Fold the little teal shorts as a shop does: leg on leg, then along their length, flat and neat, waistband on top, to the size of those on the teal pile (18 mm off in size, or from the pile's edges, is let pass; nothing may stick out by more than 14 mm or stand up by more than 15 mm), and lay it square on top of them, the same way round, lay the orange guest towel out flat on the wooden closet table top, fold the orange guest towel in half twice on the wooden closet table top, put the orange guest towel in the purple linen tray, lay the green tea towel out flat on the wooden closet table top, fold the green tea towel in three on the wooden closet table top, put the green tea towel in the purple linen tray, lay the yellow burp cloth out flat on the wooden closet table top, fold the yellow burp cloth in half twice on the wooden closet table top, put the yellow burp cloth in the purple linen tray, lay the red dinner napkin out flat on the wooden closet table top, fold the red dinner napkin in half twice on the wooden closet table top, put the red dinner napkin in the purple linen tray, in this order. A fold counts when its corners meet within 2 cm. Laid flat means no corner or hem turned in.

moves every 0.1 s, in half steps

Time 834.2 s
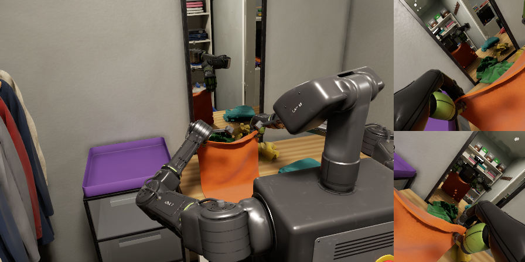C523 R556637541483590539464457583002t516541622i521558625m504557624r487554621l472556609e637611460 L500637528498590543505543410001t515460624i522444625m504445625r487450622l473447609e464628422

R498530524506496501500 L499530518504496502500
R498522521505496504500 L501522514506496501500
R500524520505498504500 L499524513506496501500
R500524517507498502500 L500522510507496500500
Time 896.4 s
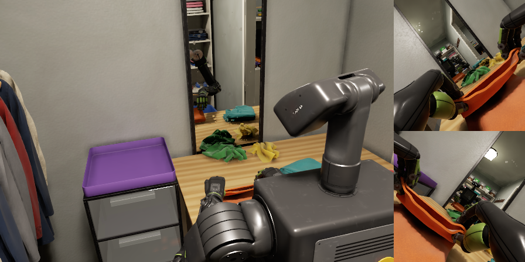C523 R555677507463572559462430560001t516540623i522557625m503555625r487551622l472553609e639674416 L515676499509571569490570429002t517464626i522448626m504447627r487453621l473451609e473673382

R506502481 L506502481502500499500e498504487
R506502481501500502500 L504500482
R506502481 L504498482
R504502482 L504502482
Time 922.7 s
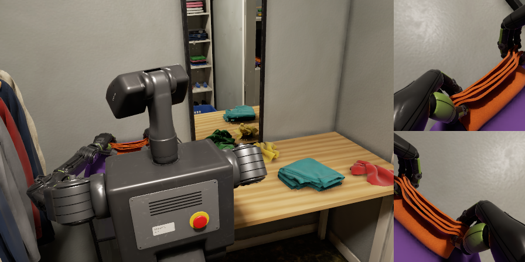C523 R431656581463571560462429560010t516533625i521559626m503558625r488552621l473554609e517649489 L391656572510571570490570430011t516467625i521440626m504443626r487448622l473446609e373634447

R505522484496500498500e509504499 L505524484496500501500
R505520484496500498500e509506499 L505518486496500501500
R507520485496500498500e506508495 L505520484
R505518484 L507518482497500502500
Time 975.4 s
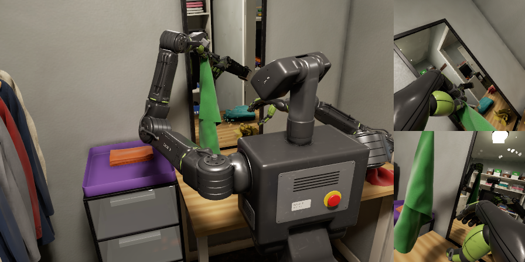C523 R557616546433573515457445572060t515510624i521584625m504584625r487585621l473587609e661632493 L508549540531575558464566434000t512454624i521449626m502451626r488453622l472451610e460597477

R507494510468488494500 L505498494502508499500
R506494508469488495500 L506498491502510499500
R503494508469488495500 L504498492502510499500
R502494506469490495500t500502500i500499500r500499500l500499500 L505498494500510500500
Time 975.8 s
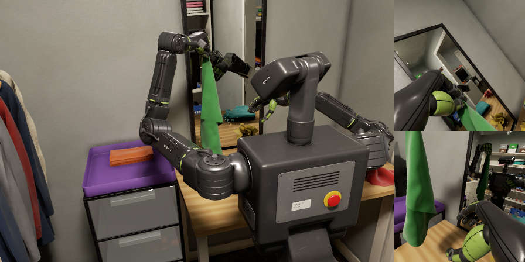C523 R558615547436576491448465578060t515510624i521584625m504584625r487585621l473587609e659626497 L509549539536574556460567437000t512455624i521449626m502451626r488453622l472451610e461598477

R500494503471488504500t500501500m500499500 L507498492502518499500
R500496500473488514500t500501500r500498500l500498500 L509498489502528499500
R501496502475488516500i500499500l500499500 L511500487500532497500
R500498500475488516500t500501500r500498500l500499500 L514498485500534497500
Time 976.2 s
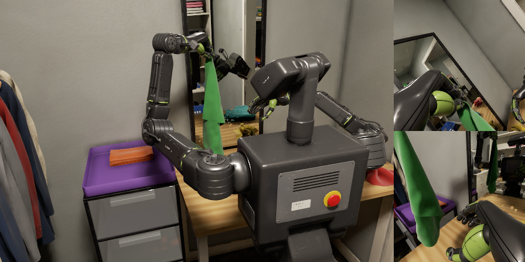C523 R558614547431566471443476579058t515510624i521583625m504583625r487583621l473585609e656627500 L512549537547574548449568447000t512454624i521450626m502451626r488453622l472451610e462599478

R498498501474490519500t500506500i500497500m500499500 L518498484502534499500
R497500502474490519500t500501500i500499500r500498500l500499500 L520496483502534499500
R496498501473488517500t500506500i500497500m500498500r500499500l500499500 L521498482500532497500
R496498501473488517500t500499500m500497500r500499500l500498500 L522498479500532497500
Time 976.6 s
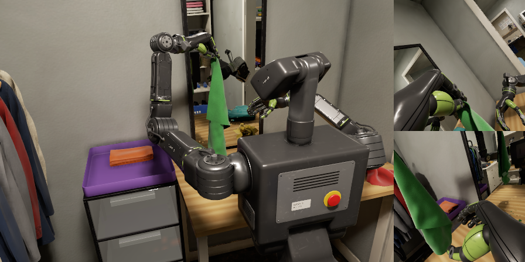C523 R557614547427549453439485578051t515515624i521581625m504582625r487582621l473584609e652631500 L516549533559572536439569461000t512454624i521450626m502451626r488453622l472451610e466599481

R494498499473488517500t500504500m500499500r500499500 L526500478500532497500
R492498499476488518500t500499500r500498500 L528498477502534499500
R492498499474488519500m500499500l500499500 L531498475502534499500
R492498499473490517500t500499500m500499500r500498500l500499500 L533496471500532497500
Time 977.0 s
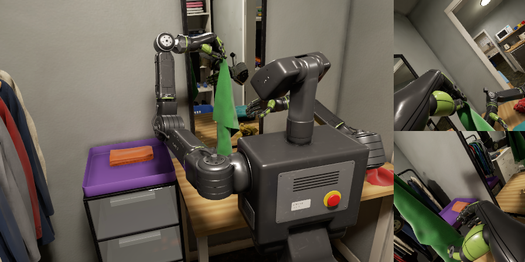C523 R556613547426528439434491575050t515515624i521580625m504581625r487580621l473582609e646636502 L523549528567572521432570478000t512454624i521450626m502451626r488453622l472451610e471599484

R486496498473490517500t500505500i500497500m500498500l500499500 L533498471500532497500
R485496496473488517500t500501500i500498500m500497500l500498500 L536498471502534499500e520488507
R482496496474488519500t500505500i500497500m500498500r500499500 L538498470500534500500e515486504
R482496496476488518500t500499500i500499500m500499500r500498500l500498500 L538498467499532498500e514488505
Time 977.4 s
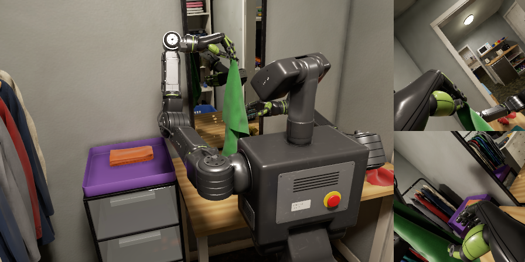C523 R552612547430505429429496570044t515518624i521577625m504578625r487579621l473580609e640640502 L531549522570571504429571495000t512454624i521450626m502451626r488453622l472451610e476597486

R479496495475488516500m500499500 L541496465500532497500e518490507
R480498493475490516500t500499500 L541498468500532497500e519492506
R482498493479492515500m500498500 L533500474500526497500e518490507
R488498494485494511500 L523500481502518499500e515494504
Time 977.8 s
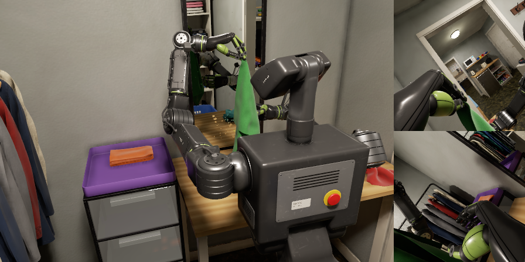C523 R549611546435485425424499565045t515517624i521577625m504577625r487577621l473579609e633643502 L539549516571570490431572510000t512454624i521450626m501451626r488453622l472451610e479595487

R494498495492496506500 L512498489500510500500e511494502
hold
L499498496
hold
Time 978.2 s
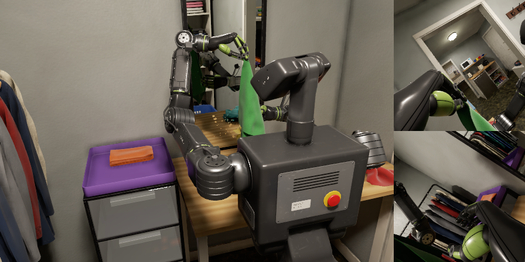C523 R549611545437482425424500564044t515517624i521577625m504576625r487577621l473579609e632645502 L540549515570570487431572512000t512454624i521450626m501450626r488453622l472451610e481594487

hold
hold
hold
R498498497 L498498497
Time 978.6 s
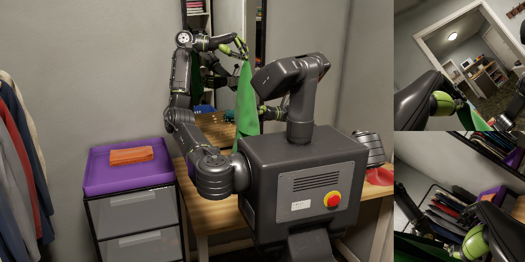C523 R549611546437482425424500565044t515517624i521577625m504576625r487577621l473579609e632645502 L540549515570570487431572512000t512454624i521450626m501450626r488453622l472451610e481594487

hold
L498498497
R498498497
hold
